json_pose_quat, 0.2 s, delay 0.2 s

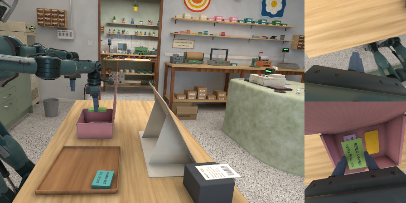R 516 24 909, 6 -1 -100, 2 -100 1, 53. L 344 372 932, 0 -10 -100, -44 -89 9, 0. Base. Camera 595 -1142 1244, 18 95 -24, 98 -17 5
{"right": {"position": [0.516, 0.024, 0.909], "rotation": [0.004, 0.999, 0.008, 0.031], "gripper": 0.053}, "left": {"position": [0.344, 0.372, 0.932], "rotation": [0.048, 0.973, -0.228, 0.011], "gripper": 0.000}, "base": [0.000, 0.000, 0.000]}

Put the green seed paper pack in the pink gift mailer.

{"right": {"position": [0.523, 0.034, 0.849], "rotation": [0.001, 0.999, 0.004, 0.034], "gripper": 0.043}}
